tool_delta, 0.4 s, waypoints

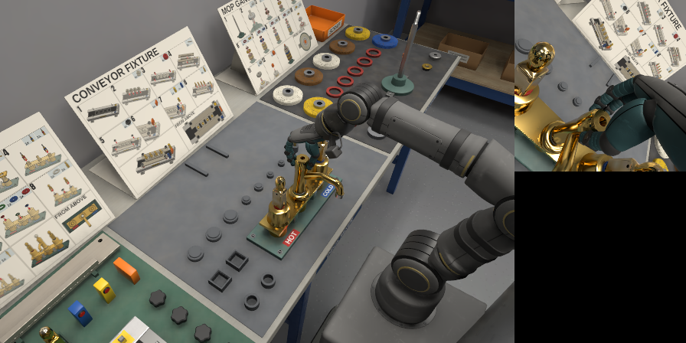R 96 613 618, 5 100 -2, -83 5 55, 24, tips 14 21 104, 21 57 105, 5 58 105. Base. Camera 779, 0 72 69, 100 1 0

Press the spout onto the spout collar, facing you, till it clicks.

R500500503501500501486t502529489i497486495m500486495 B500500500
